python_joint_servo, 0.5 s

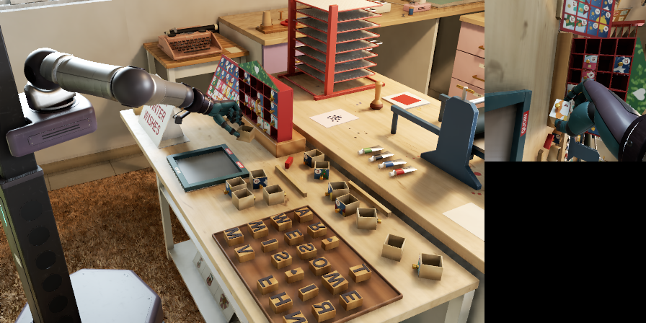R joints 77 88 64 111 -166 48 34, 565 -237 77, 33 -68 -66, 90 44 0, 25, tips 15 18 124, 15 73 125, 6 45 63, -10 42 56, -22 42 51. Torso joints 750. Base. Camera -401 -1379 788, 57 67 -49, 75 -66 -3
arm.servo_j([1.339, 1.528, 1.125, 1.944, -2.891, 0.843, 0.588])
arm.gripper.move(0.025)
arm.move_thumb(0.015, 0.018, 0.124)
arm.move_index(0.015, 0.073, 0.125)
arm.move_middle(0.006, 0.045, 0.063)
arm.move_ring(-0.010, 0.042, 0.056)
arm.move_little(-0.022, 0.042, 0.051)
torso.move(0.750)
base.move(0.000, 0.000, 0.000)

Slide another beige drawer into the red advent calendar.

arm.servo_j([1.428, 1.559, 1.159, 1.948, -2.855, 0.554, 0.324])
arm.gripper.move(0.010)
arm.move_thumb(0.015, 0.029, 0.122)
arm.move_index(0.016, 0.062, 0.124)
arm.move_middle(0.006, 0.044, 0.064)
arm.move_ring(-0.010, 0.043, 0.056)
arm.move_little(-0.021, 0.042, 0.051)
torso.move(0.749)
